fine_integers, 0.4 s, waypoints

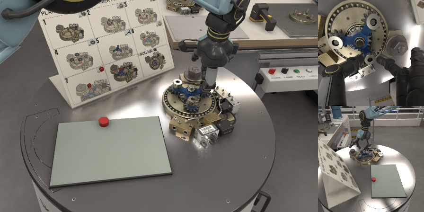R 745 569 82, 3 18 -98, 10 98 18, 30, tips 0 -29 175, 30 105 172, 0 24 177, -30 97 176. Base. Camera 508 -99 584, 10 73 -67, 99 -8 7
74521,56902,8168,1643,31035,2779,2974,0,-2910,17535,3034,10458,17243,0,2394,17717,-3034,9666,17556,0,0,0

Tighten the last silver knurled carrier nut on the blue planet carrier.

74508,57026,8122,-9593,30250,2699,3342,0,-3032,17511,3034,10928,16923,0,2638,17798,-3034,10308,17215,5,7,-2
